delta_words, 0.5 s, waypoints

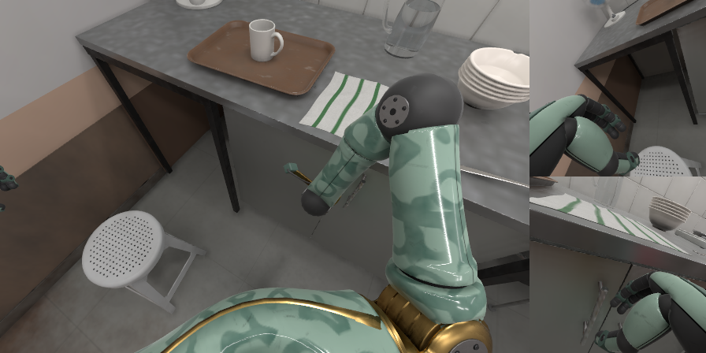R 156 500 310, -10 90 42, 88 -12 46, 34, tips 13 16 104, 18 62 105, 3 63 105. L -437 330 175, 17 99 1, 22 -2 -98, 29, tips 13 -19 104, 18 -60 105, 4 -60 105. Camera 1340, 0 84 54, 100 0 0

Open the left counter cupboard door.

R right 27 down 45 away 31 tipaway 12 cw 24 tipleft 8 close 1t500500501i500500500m500500500 L right 0 open 1t500500500i500500500m500500500
